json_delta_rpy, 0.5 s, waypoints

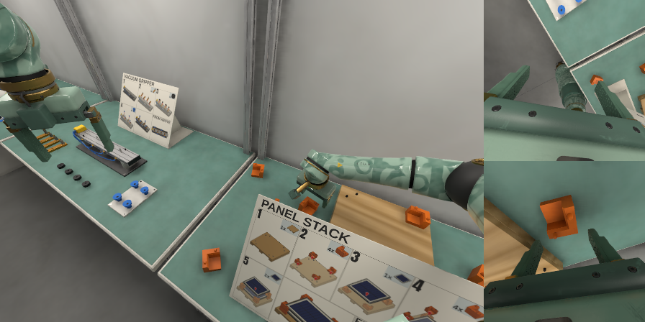R 476 -386 57, 15 -28 -95, 88 47 0, 76. L 522 225 363, 0 0 -100, 0 -100 0, 110. Base. Camera 118 -22 618, 72 -20 -66, -26 -96 0

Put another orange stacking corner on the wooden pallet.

{"right": {"position": {"x": -4.4, "y": 4.6, "z": -37.1}, "rotation": {"roll": 0.5, "pitch": -0.1, "yaw": -0.4}}, "left": {"position": {"x": -0.1, "y": 0.0, "z": 0.0}}, "base": {"forward": 0.2, "left": 0.2, "turn_left": 0.0}}
